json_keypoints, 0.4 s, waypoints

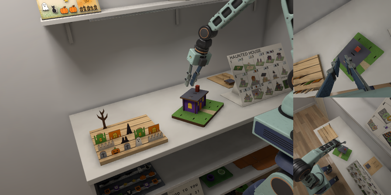R 496 185 186, 31 15 -94, -9 -98 -18, 20. Base. Camera -416 805 650, 83 -33 -44, -41 -90 -10
{"arm": {"points": [459.3, 166.9, 298.5, 498.2, 204.5, 189.5, 494.7, 165.2, 182.1]}, "base": [0.0, 0.0, 0.000]}

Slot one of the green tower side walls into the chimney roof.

{"arm": {"points": [433.7, 312.9, 290.5, 469.7, 342.0, 178.0, 448.6, 308.9, 169.8]}, "base": [0.0, 0.2, 0.000]}
